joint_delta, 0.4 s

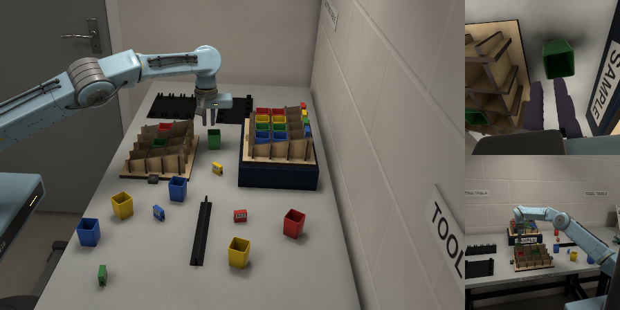R joints -21 64 30 39 -56 97 -87, 666 356 97, 0 2 -100, 99 13 0, 13. Torso joints 489. Base. Camera 782 -785 731, -2 83 -55, 100 4 2

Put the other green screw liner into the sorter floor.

R521511525548534416549500 B500500500
